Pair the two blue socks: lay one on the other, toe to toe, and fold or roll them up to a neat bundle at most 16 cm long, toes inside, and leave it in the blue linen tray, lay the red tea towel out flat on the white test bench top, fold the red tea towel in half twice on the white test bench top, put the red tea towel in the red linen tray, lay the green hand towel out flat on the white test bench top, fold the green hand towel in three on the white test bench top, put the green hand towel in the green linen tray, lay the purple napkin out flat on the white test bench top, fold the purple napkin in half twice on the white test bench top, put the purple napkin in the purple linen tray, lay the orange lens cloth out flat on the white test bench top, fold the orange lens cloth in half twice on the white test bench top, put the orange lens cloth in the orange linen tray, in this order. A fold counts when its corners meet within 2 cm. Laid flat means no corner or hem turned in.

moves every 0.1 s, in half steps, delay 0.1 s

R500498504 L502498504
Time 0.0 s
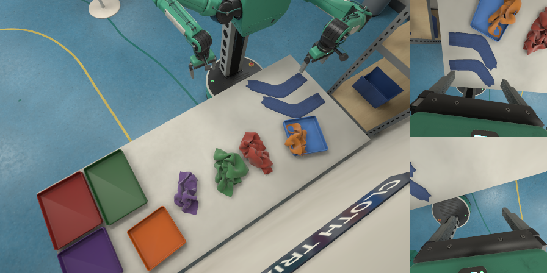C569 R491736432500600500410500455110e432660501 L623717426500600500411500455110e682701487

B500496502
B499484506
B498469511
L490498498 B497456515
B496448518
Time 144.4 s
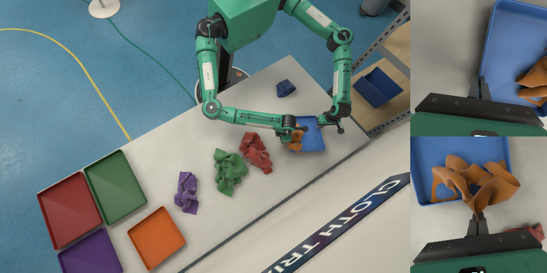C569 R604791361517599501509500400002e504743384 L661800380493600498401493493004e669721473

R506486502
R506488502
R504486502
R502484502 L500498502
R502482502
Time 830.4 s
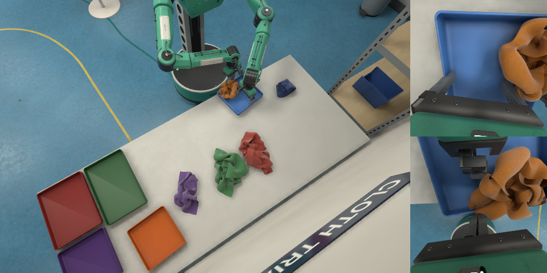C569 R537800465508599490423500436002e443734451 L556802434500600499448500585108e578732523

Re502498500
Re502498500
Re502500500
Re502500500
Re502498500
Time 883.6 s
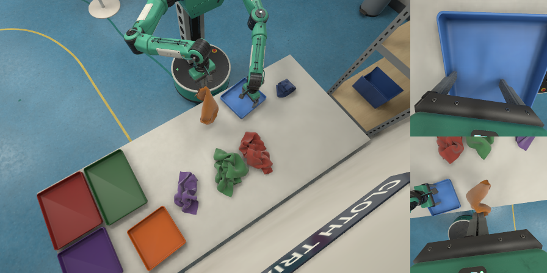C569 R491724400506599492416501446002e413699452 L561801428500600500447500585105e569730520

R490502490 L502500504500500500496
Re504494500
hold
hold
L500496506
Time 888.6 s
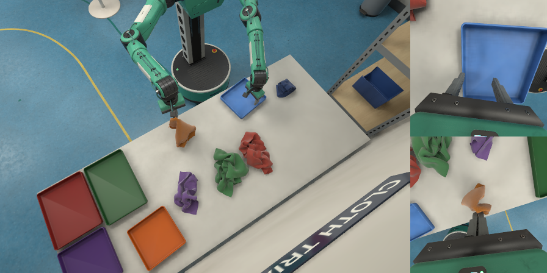C569 R458737369501599487408496460002e408702453 L564789423500600500444500583066e557721516

hold
hold
hold
hold
hold
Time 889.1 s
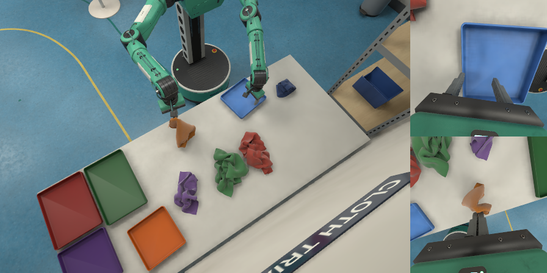C569 R458737369501599487408496460002e408702453 L564789423500600500444500583066e557721516

hold
hold
hold
hold
hold
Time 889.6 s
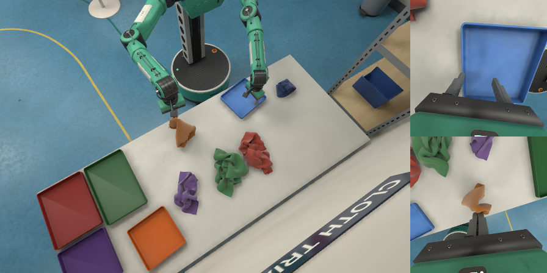C569 R458737369501599487408496460002e408702453 L564789423500600500444500583066e557721516

hold
hold
R500498506 L498496512
R500498508 L498496514 B502500500
R498496510 L498496516 B504499500
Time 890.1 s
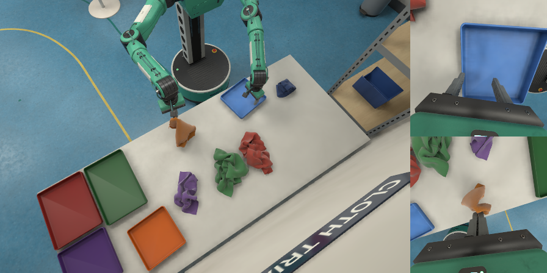C569 R458737369501599487408496460002e408702453 L564789423501600500444500583066e558721516

R498496512 L498498518 B505499500
R494500514 L494498520 B506499500
R492498518 L492496522 B507499500
R494496520 L492496522 B509499500
R492496522 L492498524 B510499500
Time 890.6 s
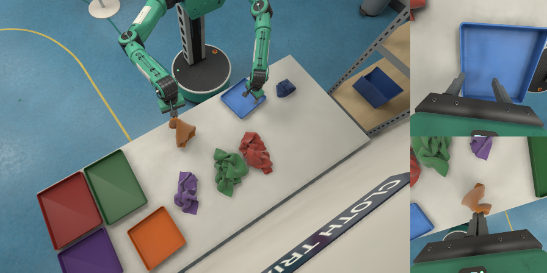C569 R458737369501599487408496460002e405703451 L564789424501600500444501583066e572712515

R492498524 L492498524 B512498500
R490498526 L490498526 B513498501
R488498526 L488496528 B513498500
R490496530 L488496530e518480508 B514498500
R486494532 L488496532e516480508 B515498500
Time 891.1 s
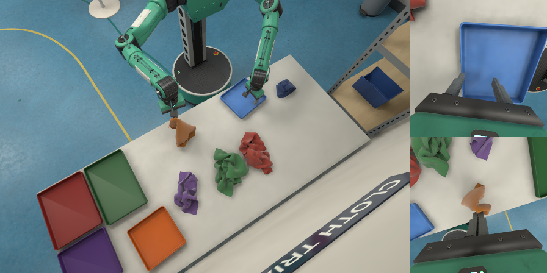C569 R458737369501599487408496460002e402704448 L564789424501600500444501583066e581707513

R486496532 L488498532e516484508 B516498500
R488500532 L488500532e516488508 B516498500
R488498532 L488498532e514486508 B516497501
R486496534 L486496534e514486508 B517497501
R484496534 L486498534e512488508 B517498500
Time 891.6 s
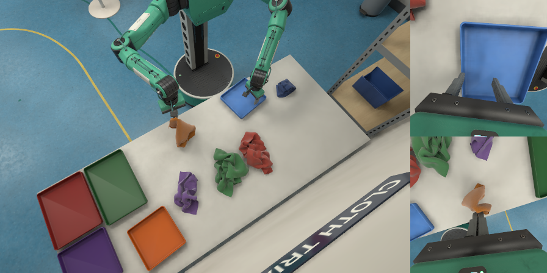C569 R458737369501599487408496460002e397705443 L564789424501600500444501583066e592699507

R488496534 L486496532e510486508 B517498500
R488498534 L488500534e510488508 B516498500
R488496532 L488496532 B516497500
R486498532 L486498532 B516498500
R488498530 L488498530 B515498500
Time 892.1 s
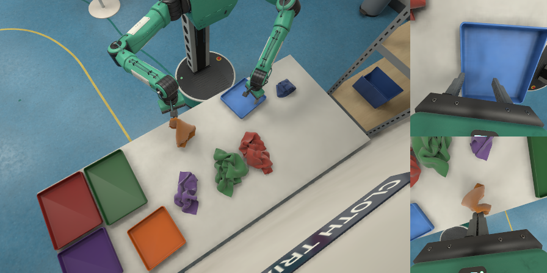C569 R458737369502599487408496460002e393706439 L564789424501600499444501583066e599694501

R488498528 L490498528 B514498500
R490494530 L490498528 B514498501
R488496528 L488498526 B513498501
R492498524 L492498524e500492502 B512498500
R492498522500502500500 L492498522e500492502 B510498500
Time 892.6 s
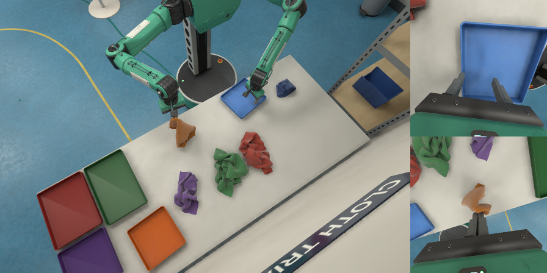C569 R459737369501599487409496460002e391707437 L564789424500600500443501582066e604692498

R492496520 L492496520e500496502 B509499500
R494496518e492496506 L494498518e502498502 B508499500
R496496514 L496498514 B507499500
R498496510 L496498510 B505499500
R496500510 L496500510 B504500500
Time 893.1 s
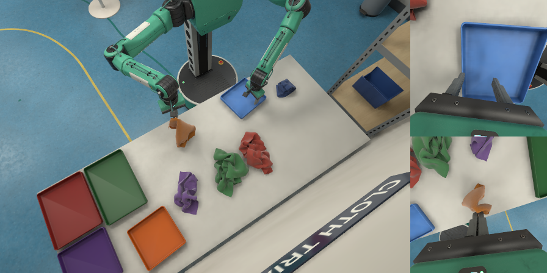C569 R459737368501599487408496460002e390707435 L564789423500600500443501582066e606689494

hold
hold
hold
hold
hold
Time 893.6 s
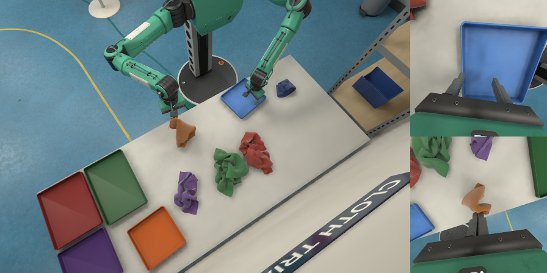C569 R459737368501599487408496460002e390707434 L564789424500600500443501583066e607689494

hold
hold
hold
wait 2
R488500494 L502498498500498500497
R474502482 L506498494500498500490
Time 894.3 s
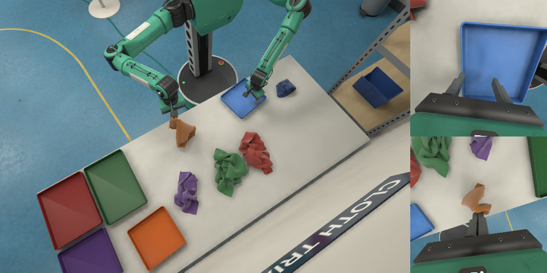C569 R459737368501599487408496460002e390707434 L564789424500600500444500583066e607689494

R458506470498502500500 L508498490500496500495
R448510462 L512498488500494500497
R446512460498504500500 L512496486500494500500
R448516460 L512496484500494500490
R456526468498502502500 L512496484500494500500
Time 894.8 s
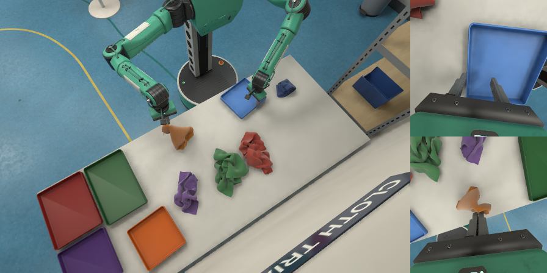C569 R447740360501599487408496462002e388708436 L566789420500600500440500580058e606691493

R466540476 L512498484500494500484
R478554486 L512500486498494500500
R486564494 L510502488498496500500
R488570496 L508504492500496500500
R488570494 L506508494500498500497e490514492
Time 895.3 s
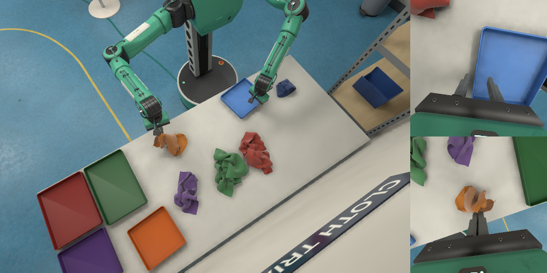C569 R439754353500599486407495462002e386712437 L570790415500600500436500577042e605694491

R486570494 L504514496500498500507e490514492
R486568496 L502516500e492516494
R486568498498502500500e500508500 L502518502e494518494
R484568496496504500500 L502520502e494520494
R482566496494506500500 L502518502
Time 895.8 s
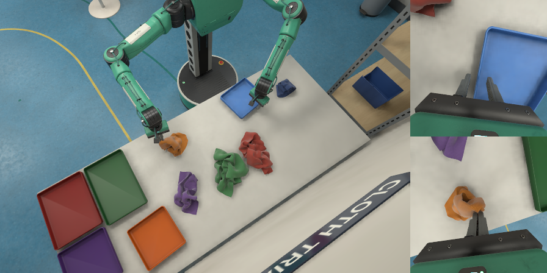C569 R435774351500599486407495463002e385714438 L570794414500600500435500576039e604697490

R478568498494508500500 L502520504498500500503
R478566498494508500500 L500518502
R478566500494508500500 L500520504500500500495e500530496
R482554500494506500500 L500516502e502532498
R486536500496504500500 L502510502e504530498
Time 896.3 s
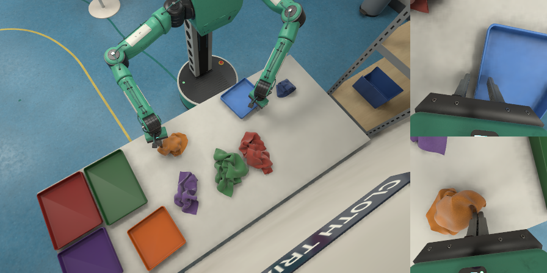C569 R429793350499598481405493470002e384718440 L570800414500600500435500576037e605702490

R492514500 L502504502e502518500
R498502502 Le498510498
hold
hold
hold
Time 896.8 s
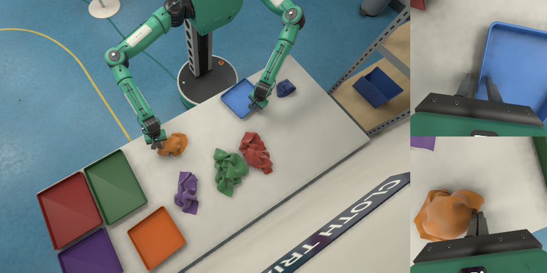C569 R428796349499598480405493471002e384718440 L571801414500600500435500576037e606704490

hold
hold
hold
L500496500
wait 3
R498496502498500500515 L500498502500500500492
R496496500498500500524 L500498502500500500483
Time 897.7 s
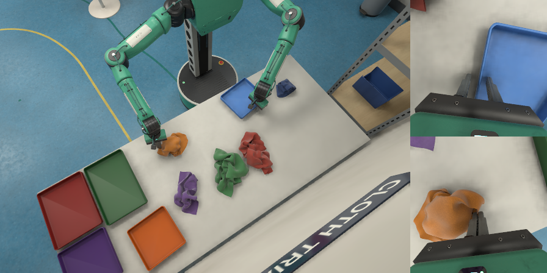C569 R428796349499598480405493471002e384718440 L571801414500600500435500576037e605704490

R494494498
R496488498500500500504 L500498502500500500492
R502478498
R506468500500502500508 L500498504498500502496
R514452500
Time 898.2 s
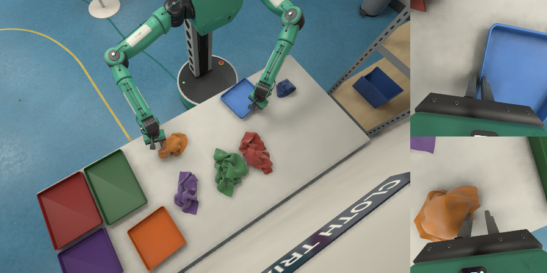C569 R427794348499598479405493471030e384718440 L570801413501600500435500576012e605704490

R520438500500498500503 L502498504500500500495
R528436502506492500500 L500498502
R534442504510488500500
R540446506514482502500
R544446508516480502503
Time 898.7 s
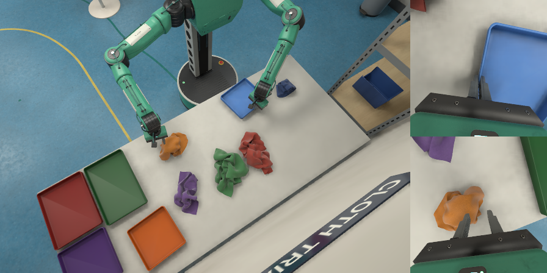C569 R434779348500599484406494465041e387716437 L570801413500600500435500576004e606704490

R544448508518478502500
R544450510518478502500e542486466
R536458508514484502500
R524466506508488500500
R512482504504494500500
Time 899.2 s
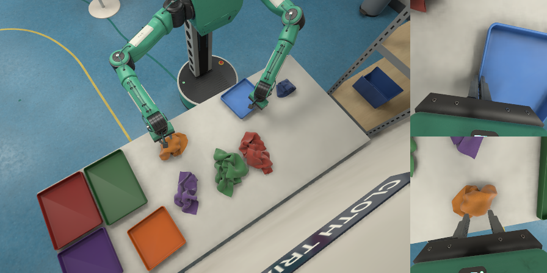C569 R444768350500600498414499449044e394713431 L570801413500600500435500576004e606704490

R504492502502498500500
hold
hold
R500498504
hold
R502496508 L502488504
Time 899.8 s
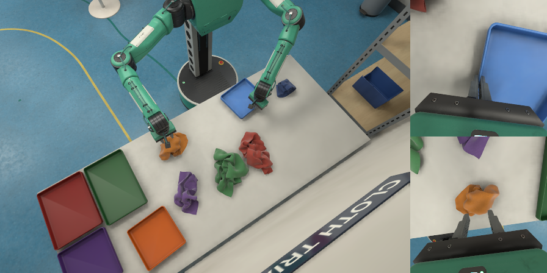C569 R445766350500600500415500447044e396713430 L570801413500600500435500576004e606704490

R506496516 L504476502
R512494526 L508458500
R518492536 L510442500e502472506
R520490542 L520440500502494502500e504470506
R518490544 L530452498502484502500
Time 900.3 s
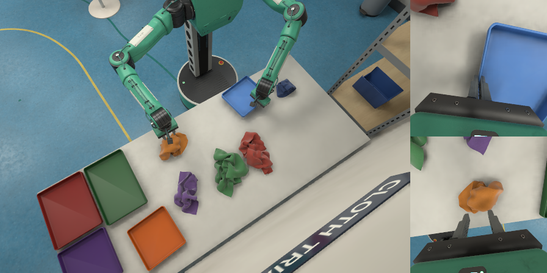C569 R448765355500600500415500447044e394713431 L572792413501600499435501576004e607700491

R520492542 L538466494500476502500
R520494542 L542476494500474502500
R520492542 L544476494502474502500
R520492544 L542476496502476502500
R520492544 L542476496500476500500
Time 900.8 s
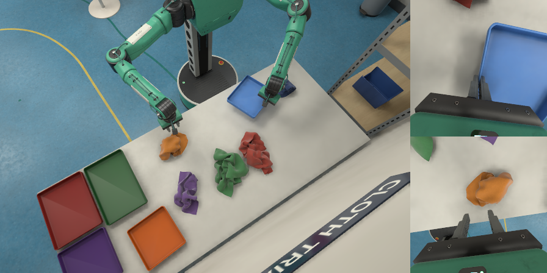C569 R453763366500600500415500447044e389712434 L583785411500600500420500560004e610696494

R520492544 L542478496500474500500
R522492542 L542482496502474502500e498500500
R522492542 L542486496502474502500e498504500
R520490542 L542488496500474502500
R520490544 L542492496500474502500
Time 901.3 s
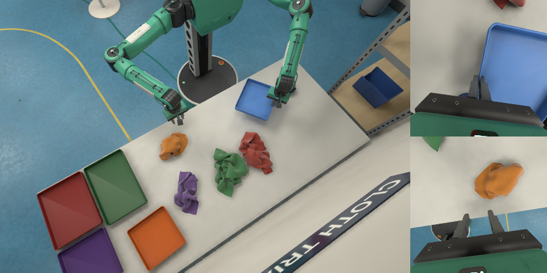C569 R459762378500600500415500447044e387713437 L595781408500600500407500536004e612695496

R520490544 L542494498500474502500
R520492544 L542496498500474502500
R520494542 L542496496500474502500
R520494542 L542496496500474502500
R520492542e500494498 L542496496500476502500
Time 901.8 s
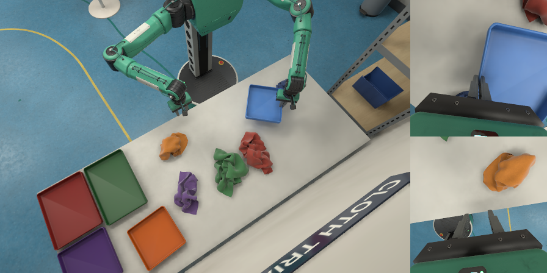C569 R465760389500600500415500447044e385713438 L607780407500600500401500512004e614697496

R520490544e502492498 L542496496500476502500e500528496
R520490542 L542496498500474500500e500530496
R520492542 L542498498500474500500
R518492538 L536494496498476502500
R512494530 L526496500498482502500
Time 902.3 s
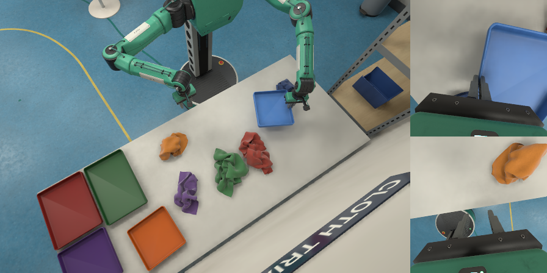C569 R470759399500600500415500447044e385711438 L618780405500600500401500488004e615702496

R508496520 L518494502500490502500
L508494502500496502500
hold
hold
hold
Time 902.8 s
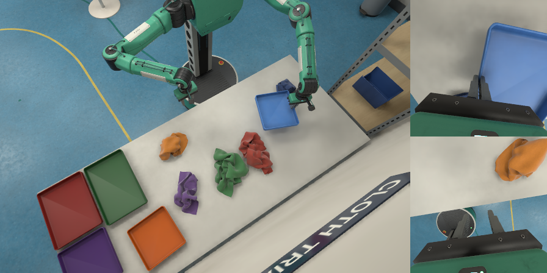C569 R471759401500600500415500447044e385711438 L620780404500600500401500483004e614703495

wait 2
B506502500
B515506500
B526510500
B536513500
B544516500
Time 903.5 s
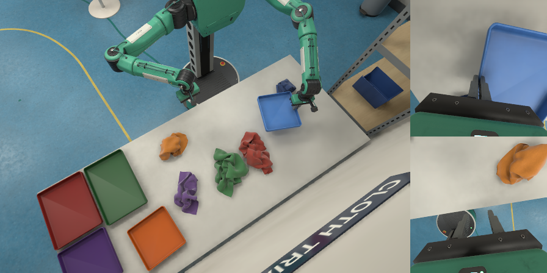C569 R475758398501600500415500447044e390711434 L625780401501600500401501484004e619703491

B549518499
B551519499
R498496506 B552519500
B550518500
B546517500
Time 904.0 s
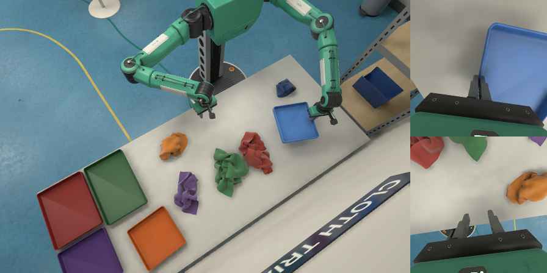C569 R499759379500600500415500447044e416711414 L649780382500600500401500484004e645703471

B539514500
L496492506498500502500 B530511500
B519507500
L496492508 B509503500
hold
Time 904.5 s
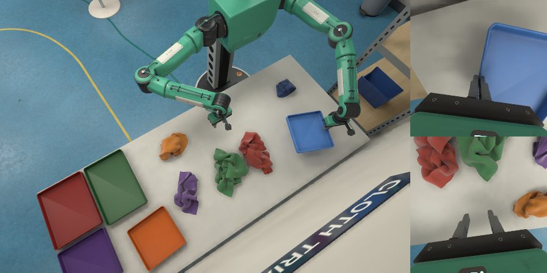C569 R513759368500600500415500447044e427711406 L662781371500600500401500484004e657702463

hold
hold
hold
hold
hold
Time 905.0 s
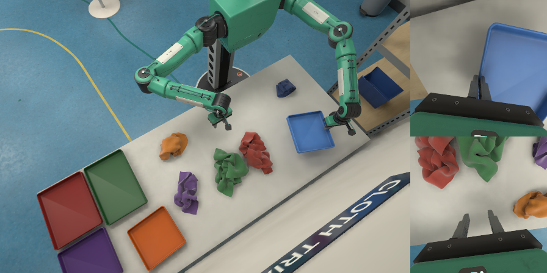C569 R513759368500600500415500447044e428711405 L663781371500600500401500484004e657703462

hold
hold
hold
L500506504
L502518504
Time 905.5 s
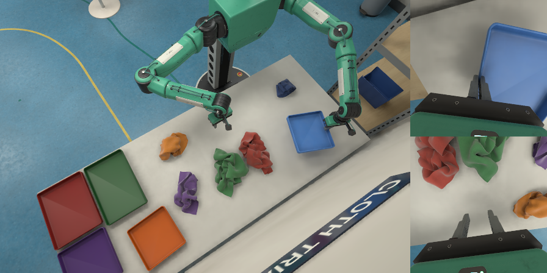C569 R513759368500600500415500447044e427711405 L663780371500600500401500484004e657703462

L502530504
L502538504
L502542506
L504542506
L502544504
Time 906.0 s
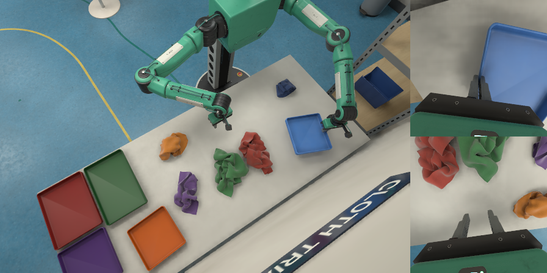C569 R513759368500600500415500447044e427711405 L663791371500600500401500484004e657711461

L502542504
L500532504
L500522504e484520490
L500508504
hold
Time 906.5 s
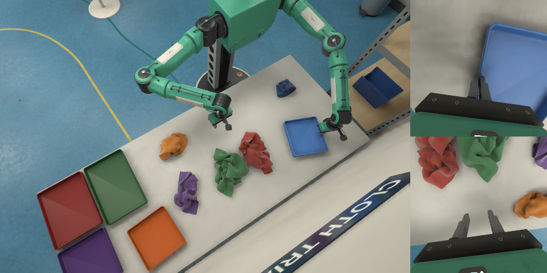C569 R513759368500600500415500447044e427711405 L664800371500600500401500484004e655716460

hold
L500496504
L500498504500500500515
L500498504500500500510
hold
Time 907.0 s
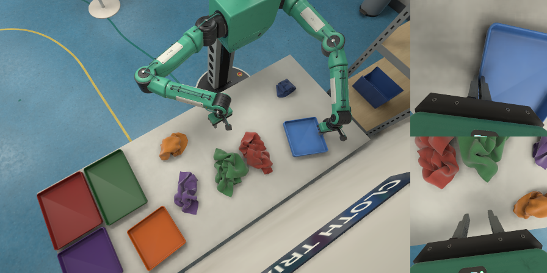C569 R513759368500600500415500447044e427711405 L664801371500600500401500484014e655716460

hold
L498498504500500500512
L500496502
L500490504500500500504
L500476506
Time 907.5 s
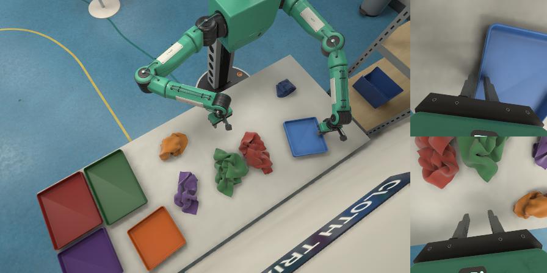C569 R513759368500600500415500447044e427711405 L664800371500600500401500484030e655716460

L500458508500500500507
L498438512
L492428520500498500509
L482438540500494500500e534436530
L470458562500490500508e542432542
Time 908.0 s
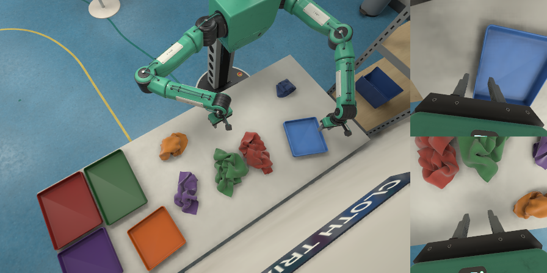C569 R513759368500600500415500447044e427711405 L663787374500600500402500483046e660707463

L464468576500490500500e544438548
L462470578500488502509e538444546
L462474578500488502500e534452544
L460474576502488502509e538472546
L460474578502488500500e536480546
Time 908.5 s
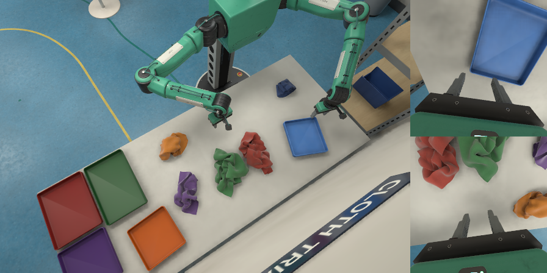C569 R513758368500600500415500447044e428711405 L652778395500600499404500472072e673687479

L460476578500488500509e526472544
L460478578500488502500e518466540
L458482578502488502506
L456488578502488502500
L456494578502490500507e510474528
